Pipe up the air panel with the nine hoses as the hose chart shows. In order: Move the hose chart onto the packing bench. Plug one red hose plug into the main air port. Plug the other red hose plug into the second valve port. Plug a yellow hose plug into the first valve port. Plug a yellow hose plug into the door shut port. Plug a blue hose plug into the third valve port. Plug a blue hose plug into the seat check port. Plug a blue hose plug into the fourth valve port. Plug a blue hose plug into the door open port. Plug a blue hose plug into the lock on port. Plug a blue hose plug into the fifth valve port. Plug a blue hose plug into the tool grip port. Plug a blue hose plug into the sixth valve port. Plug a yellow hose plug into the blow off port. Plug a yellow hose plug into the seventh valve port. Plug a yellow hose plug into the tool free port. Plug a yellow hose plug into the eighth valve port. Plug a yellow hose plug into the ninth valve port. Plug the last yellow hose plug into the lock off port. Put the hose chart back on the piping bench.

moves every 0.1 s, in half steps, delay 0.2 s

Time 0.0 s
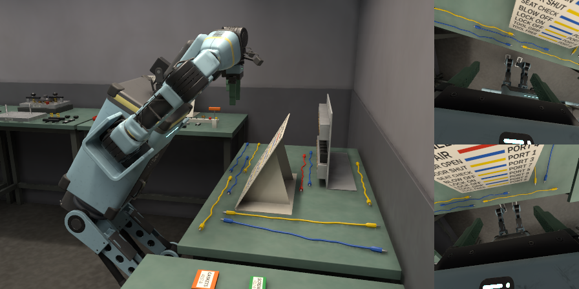C515 R515559600499600500483500401110e479534538 L513556670500600500483500401110e495539734

hold
R500496500 L500496500
R498486500e516508502 L498486500e496486500
R498474500e524506501 L498476500e494474500
R500464500e520494504 L498464500500500498500e492462500
R500454500500500498500e508476508 L500454500e490454498
R498444502e498460510 L498444500e490450494
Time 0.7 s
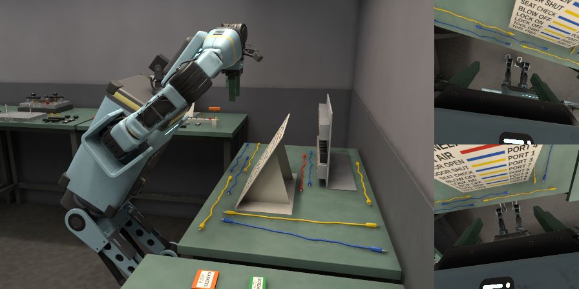C515 R515554600500600500483500401110e482535539 L513552670500600500483500401110e494536734

R496450500e494456508 L498450500e494454496
R498454500e492456506 L498454500e494456498
R500458500e492458504 L500458500e494458500
R500458500e492456504 L500458500500500498500e494458500
R498456500500500498500e492456504 L498456500e494458500
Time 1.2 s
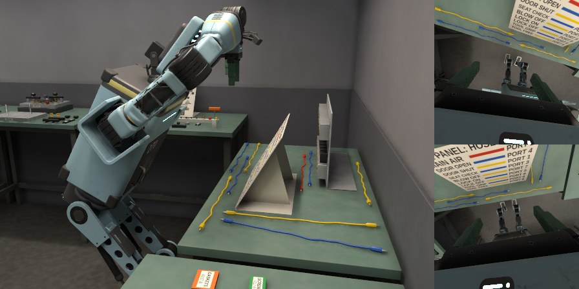C515 R514541600500600500484500401110e481525541 L512539670501600500483500401110e492524733

R498458500e492458502 L498458500e494458500
R498458500e490456504 L498460500e494458500
R500458500e490456506 L500458500e492458500
R500458500e490458506 L500458500e492458498
R500460500e490460506 L498460502e492460500
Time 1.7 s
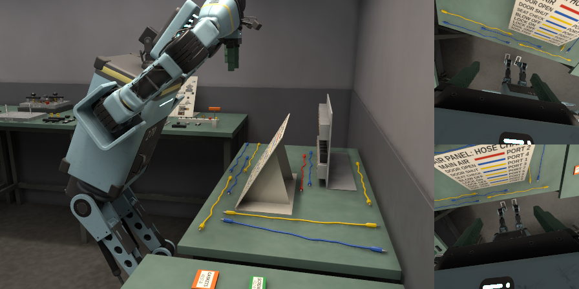C515 R514529600501600500484500401110e479513542 L512527670502600500483500401110e490512733

R498460500e488458506 L498460502e492460500
R498458500e486456508 L500458500e490458498
R500460500e484456510 L502460500e488456496
R504468500e482460512 L504466500e484458496
R506480500500500502500e482468510 L506478500e486466496
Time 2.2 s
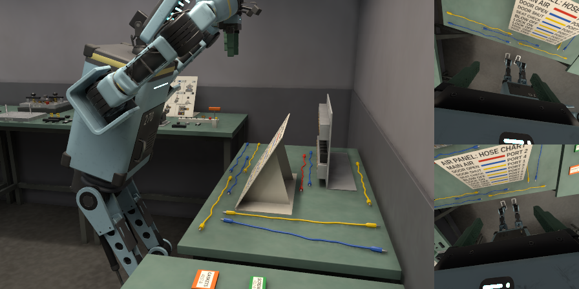C515 R513517600501600500484500401110e476502544 L511515670502600500483500401110e488501732

R508494498e490482508 L508494498500500502500e494482496
R508502498500500502500 L508502498500500502500
hold
hold
hold
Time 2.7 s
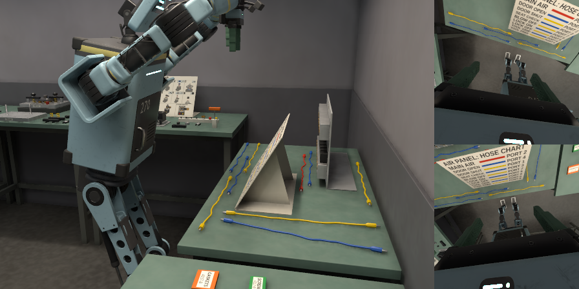C515 R515515600499600500484500401110e473495546 L513513670500600500483500401110e485494731

L496496500500500500500
L498498500 E497503
E486518
E473537
E466546
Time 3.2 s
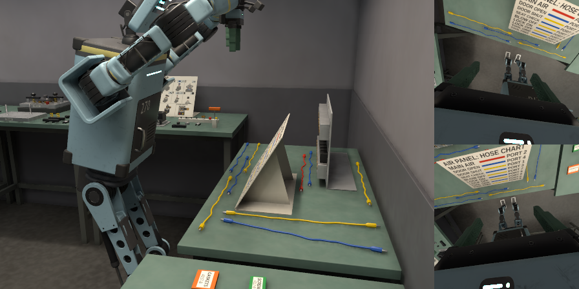C515 R515514600499600500484500401110e473495546 L513512670500600500483500401110e485494731

R498498500 E473536
hold
hold
hold
hold
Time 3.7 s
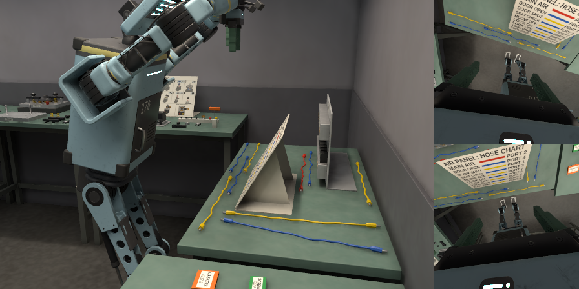C515 R515514600499600500484500401110e473495546 L513512670500600500483500401110e485494731

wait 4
L504500499499500496500
L510502496497502494500
L515502495497504492500
L523504494496504488500
L529504493495506483500e495500507
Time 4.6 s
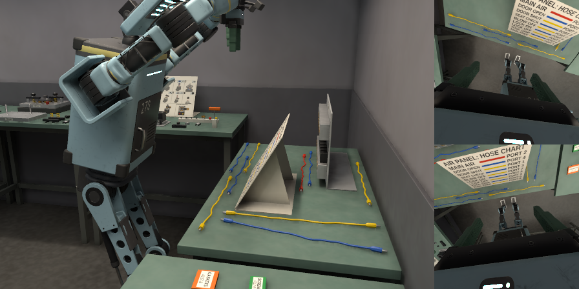C515 R515514600499600500484500401110e473495546 L514512670502600499483500401110e485494731

L535504492495508481500e495502509
L541502493496508476500e497502507
L547502492496510474500e497504509
L551500491495512470500e498506511
L557494490496514466500e496504511
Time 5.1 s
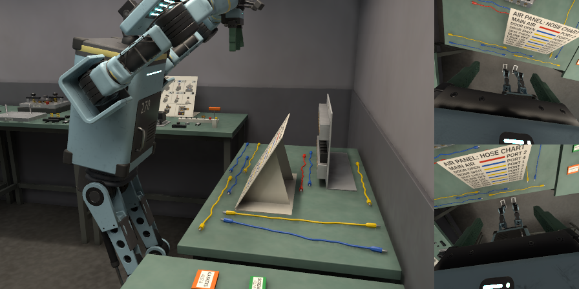C515 R515514600500600500484500401110e473495546 L522513668517598495477499403110e485495733

L561492490498518462500
L563482490499520458500
L565478491503522455500
L567470491506524450500e494506513
L563462490510526448500e492506515
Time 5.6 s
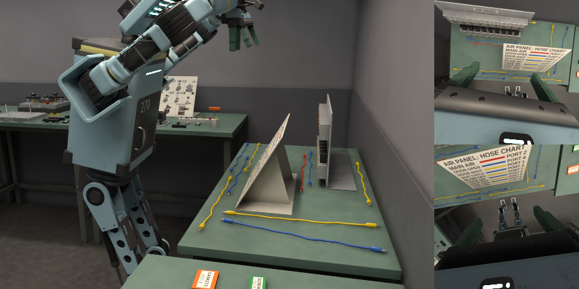C515 R515514600499600500484500401110e472495546 L538512665546588487463506407110e485497735

L559454488513528443500e494508515
L555446487516530440500e497512517
L546436484520532438500e493512519
L537438482526532437500e495512517
L527432477531532432500e497514517
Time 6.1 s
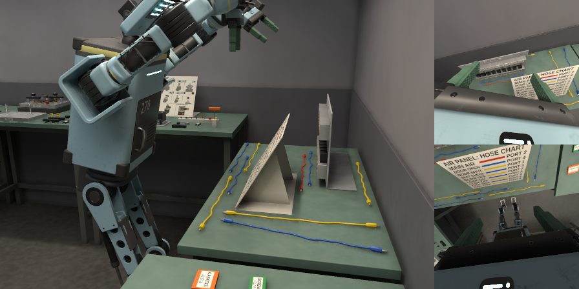C515 R515514600500600500484500401110e472495546 L555501662579558478451536421110e484499739

L512424472535534429500e495512517
L496430466539534427500e493512517
L481434461542532426500
L464440453546532423500
L448446446550534421500
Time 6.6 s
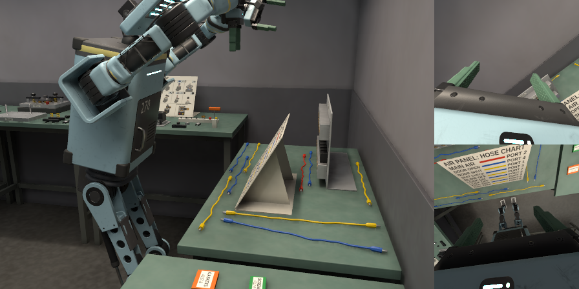C515 R515514600499600500484500401110e473495546 L560483655591511461470583453110e482502743

L435464440552534420500e494508513
L425480438554534420500
L417500437554536422500
L413522439554536424500
L410540446554534424500
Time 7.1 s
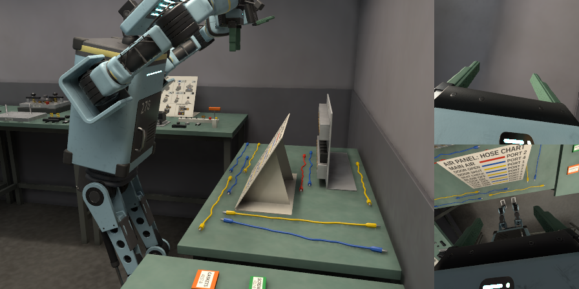C515 R515514600500600500484500401110e473495546 L546470640568475431532595498110e481505746

L409558454555534426500
L411578464555534428500
L417592475555536428500
L425604488555536430500e499508508
L438616502556534434500e499508508
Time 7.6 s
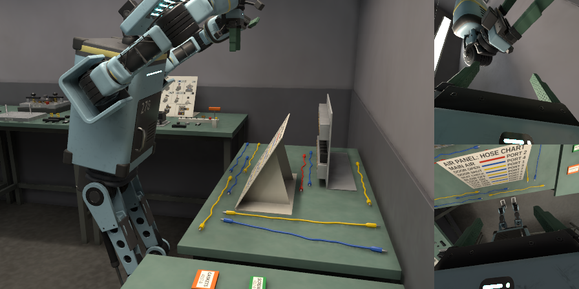C515 R515514600499600500484500401110e473495546 L522483627525485404588545516110e480507749

L448620515556534436500
L456618528557536438500
L470620539556536444500
L480618550554536448500
L490612560553534453500
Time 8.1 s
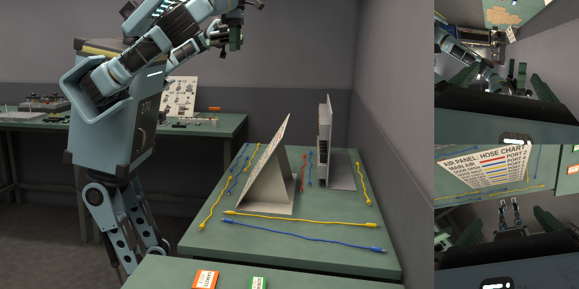C515 R515514600500600500484500401110e473495546 L505513628497530405598480491110e479509751

L499602569553532455500
L506592574552532459500e501506504
Re502502502 L510580575551530465500e500508502
L515570577550526469500e502508502
L519556576546524470500e496500503
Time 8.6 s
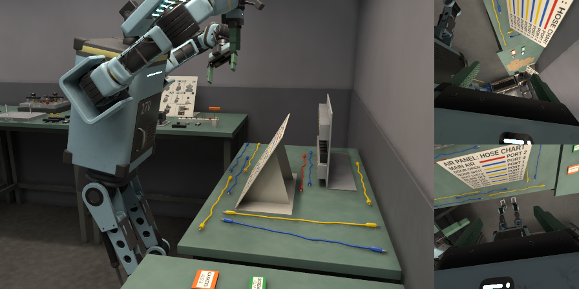C515 R515514600500600500484500401110e473495546 L503542645495574432572456446110e478511753

L519552576544524474500
L520538574541522479500
L520528570539518481500
L519524564536514484500
L517518556532512487500
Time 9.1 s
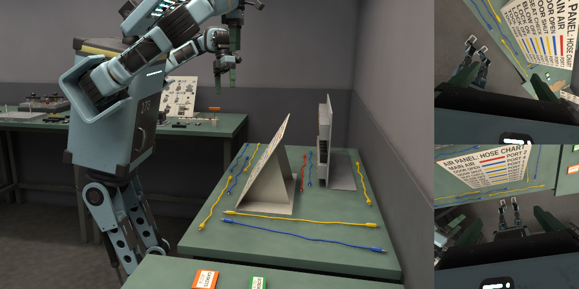C515 R515514600499600500484500401110e473496546 L508558665505595468545469416110e477512754

L514512550529512489500
L513506544525510492500
L511504539521508492500e502508500
L509504531517506493500
L508502523513504496500
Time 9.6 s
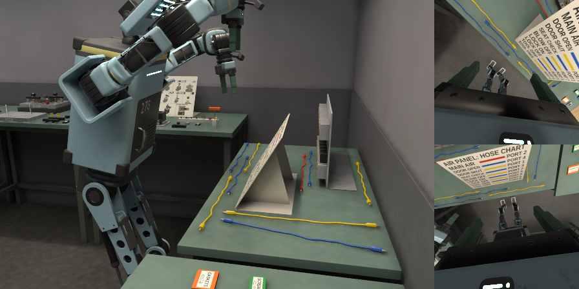C515 R515514600499600500484500401110e473496546 L512562679514599493532489406110e477512754

L505502515510502498500
L501500508
L501500504502500500500
hold
hold
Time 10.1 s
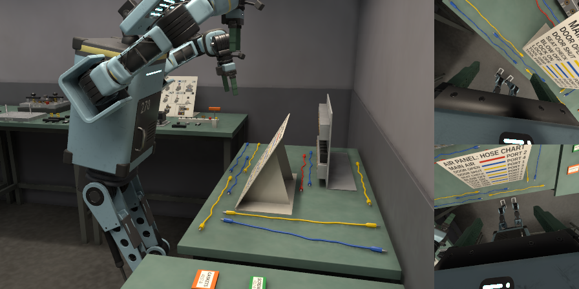C515 R515514600499600500484500401110e473496546 L514563686519598505528500404110e477513755

hold
B501498497
B504494490
B509487480
B513480469
B517474460
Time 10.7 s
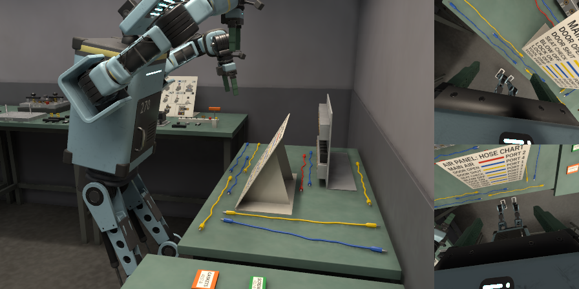C515 R515514598500600500482500402110e472496544 L515563684519598505527500404110e479513753

B520470452
B521467447
B522465445
B522464445
B522466446
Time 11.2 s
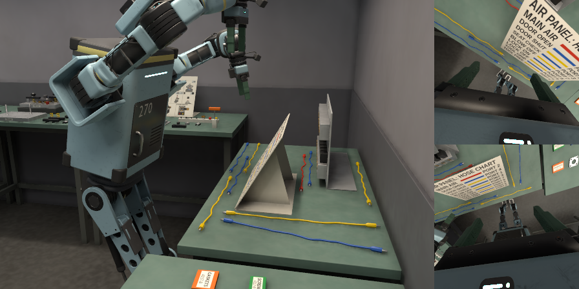C515 R515514567499600500467500405110e464496520 L529563652519598502512500401110e503513726

B520469450
B517473457
L498500505499500498500 B514478465
B510484474
L499500503 B506491485
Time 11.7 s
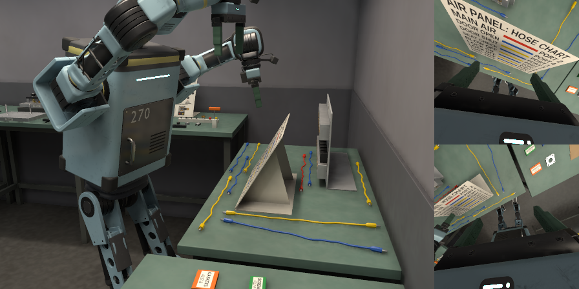C515 R508515528500600501450500413110e449496493 L537563609519598499492500400110e526513687

hold
hold
hold
hold
hold
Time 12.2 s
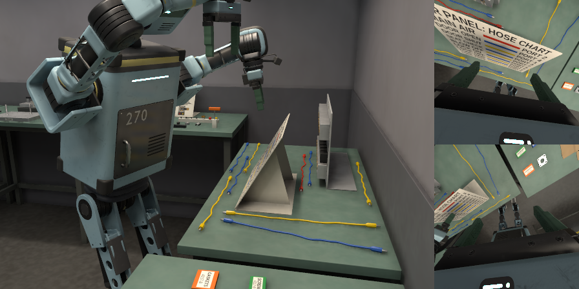C515 R504514519500600501446500416110e444496486 L538563598520598498487500401110e531513676

hold
hold
hold
L502502503501474509460
L503502505500446519460
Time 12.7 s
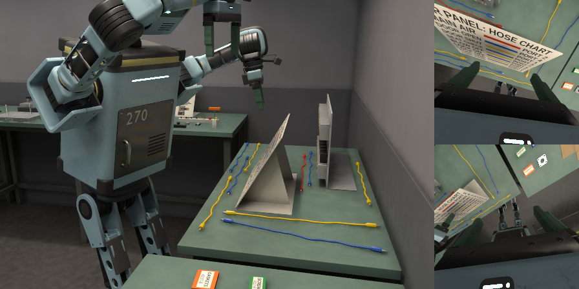C515 R504514519500600500446500416110e444496486 L538563598520598497487500401110e531513676

L506504506501434523460
L513504508502430525500e503498491
L534506519507430526500e503498493
L559508529510430530500
L578514535510432534500
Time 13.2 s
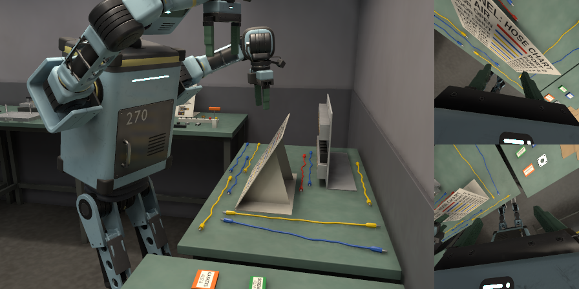C515 R504514519500600500446500416110e444496486 L540564600503600504532503405060e532513674

L589512538507432536500
L589510535504430536500
L581508529502430537500
L560510519499430539500e515518479
L539518508497436535500
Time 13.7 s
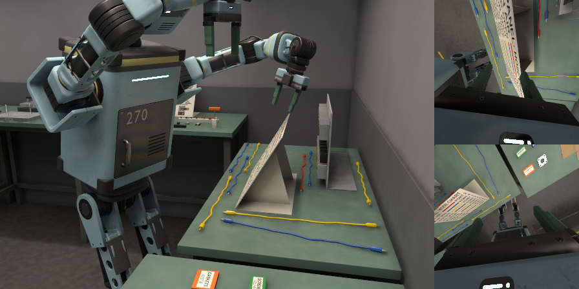C515 R504514519500600500446500416110e444495486 L560566608468595502578528444060e535518671

L509530499498460523500
L484536494499486510500
L482526495
hold
L500500500
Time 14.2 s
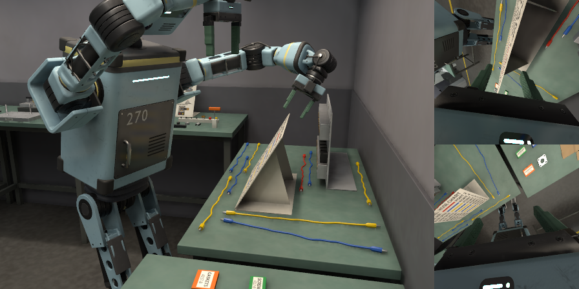C515 R504514519500600500446500416110e444496486 L568572610447583482585550481060e537523669

hold
L497504499
L487524494500502500500
L475546487
L472552487
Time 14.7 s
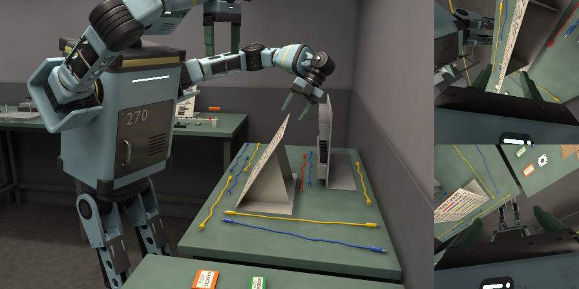C515 R504514519500600500446500416110e444496486 L567573610447583482585550481060e537524670

L474546489
L473544491
L474540493e499506506
L483524496
hold
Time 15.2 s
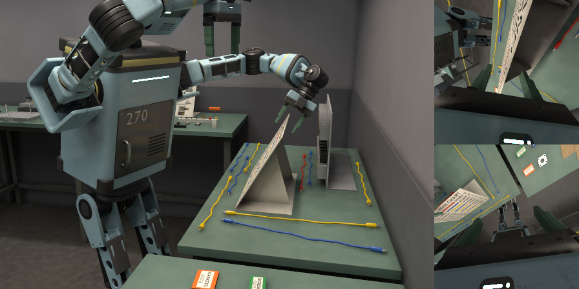C515 R504514519500600500446500416110e444496486 L559585607447583482584550480060e537528672

L500502500
L500500500500500500460
L500500500500502500460
L500500500500502500460
L500500500500500500460
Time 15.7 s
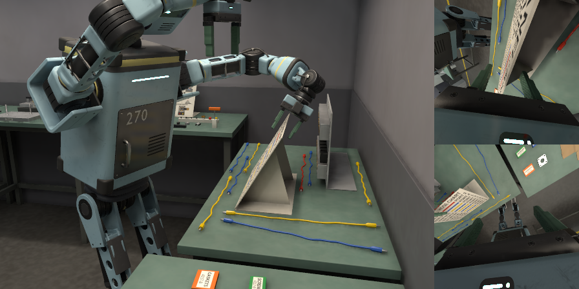C515 R504514519500600500446500416110e444496486 L557589606447583482584550480057e537528672

L500500500500500500472
hold
hold
hold
hold
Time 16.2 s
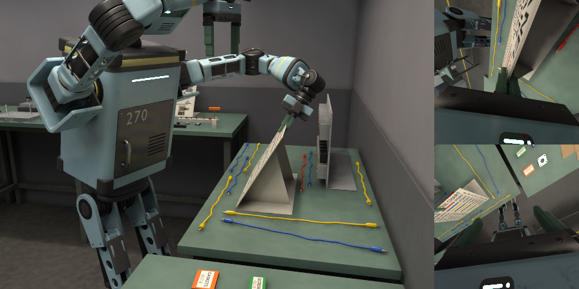C515 R504514519500600500446500416110e444496486 L557588606447583483584550480003e537528672

hold
L494462502
L487422501
L478406502
L474418505
L483450504
hold
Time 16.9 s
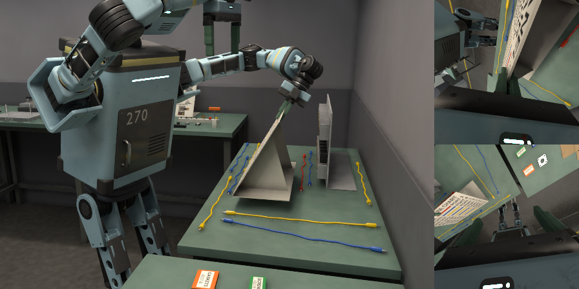C515 R504514519500600500446500416110e444495486 L554574607447583483585549480003e535525675

hold
hold
hold
L500498500501498502500 B500498500
L500498500 B499496500
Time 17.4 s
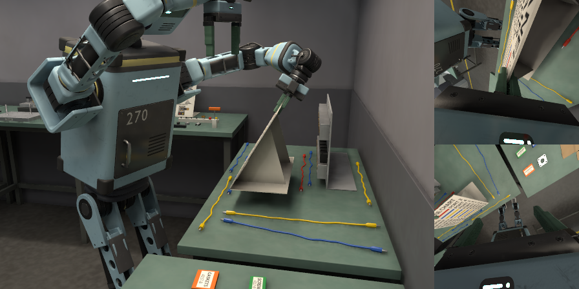C515 R504514519500600500446500416110e444496486 L553570607447583483584549479003e534524677

B499492499
B499489498
B499485498
B498482498
B498480498
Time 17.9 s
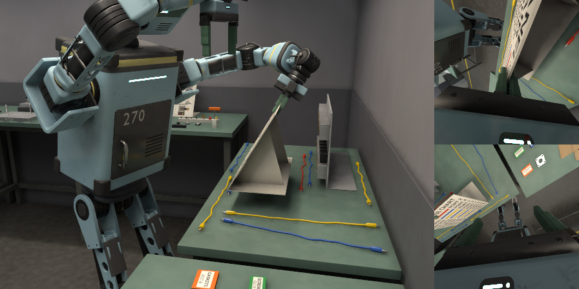C515 R502514516500600500445500416110e442496484 L550570604447583483584550480003e532524674

B497477497
B497474497
B497472497
B497470497
B496468496
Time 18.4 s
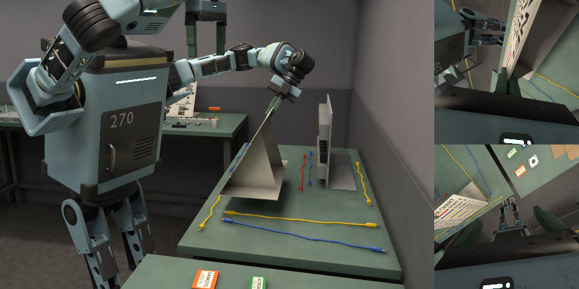C515 R493514506499600500445500417110e434496475 L543570593447583483584550479003e526524664

B496466496
B496464496
B496463496
B496462495
B496461495
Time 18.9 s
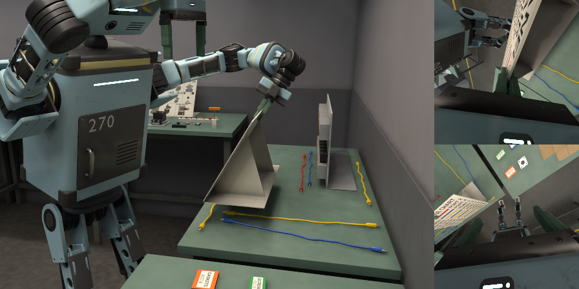C515 R480514491500600500443500418110e421496461 L531570578446583484584550478003e515524649

B496460496
B496460496
B495461495
B495461495
B496462496
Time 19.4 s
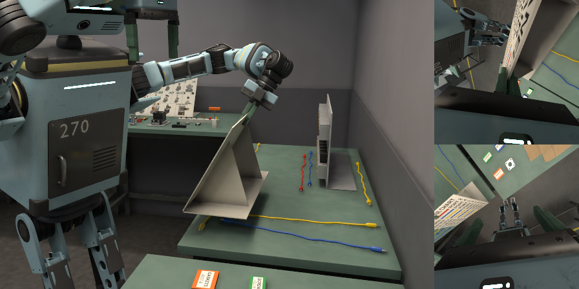C515 R465514473500600500442500419110e405496444 L517570559446583485583550477003e503524631

B496462496
B496464496
B496465496
B496467496
B497468496
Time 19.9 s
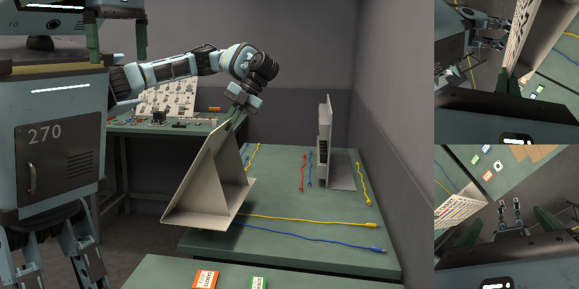C515 R450514456500600500441500420110e389496429 L503570542446583486583550475003e490524614

B497470496
B497473497
B497475497
B498478497
B498481498
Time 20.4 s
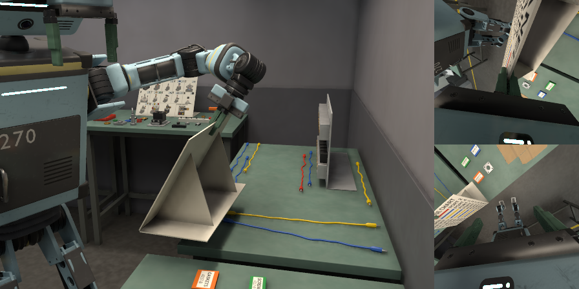C515 R438514443500600500440500420110e377496416 L492570528446583487583550474003e480524600

B498484498
B498487499
B499490499
B500493499
hold
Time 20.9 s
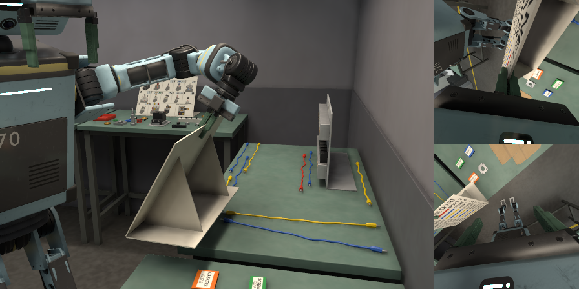C515 R431514436500600500439500421110e369496409 L486570521446583487583550474003e474524592

B502498500
B508496499
B516491498
B525486497
B533481496
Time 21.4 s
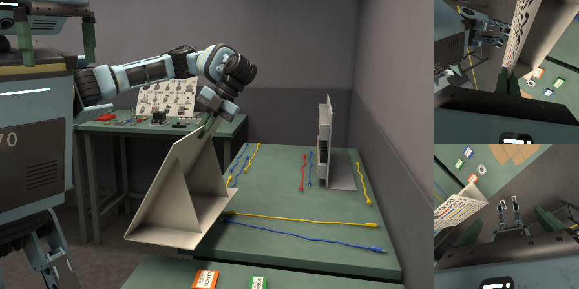C515 R431514434500600500439500421110e368496406 L486570518446583487583550473003e473524589

B539477495
B545473495
B550471494
B554469494
B557467493
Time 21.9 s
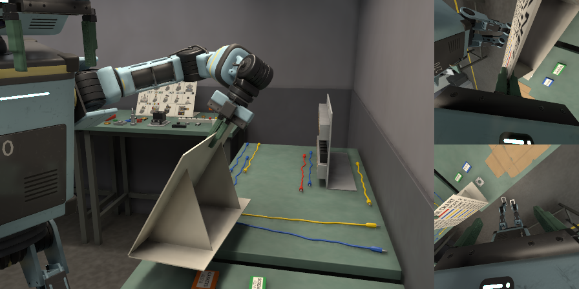C515 R438514411500600500437500422110e374496387 L495570494445583488582550472003e482524567

B560465493
B561465493
B560466493
B558467493
B555468493
